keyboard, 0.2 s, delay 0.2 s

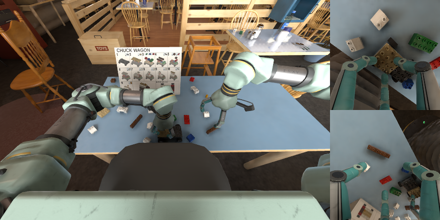R 230 420 300, 0 100 0, -91 0 -41, 93, tips 0 -54 146, 47 27 146, -48 27 147. L -6 502 258, 0 100 0, 25 0 97, 45, tips 0 31 145, 27 -14 146, -26 -16 146. Base. Head 0 52. Camera 1281, 0 79 62, 100 0 0

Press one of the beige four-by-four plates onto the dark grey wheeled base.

L> r1 w1 x3
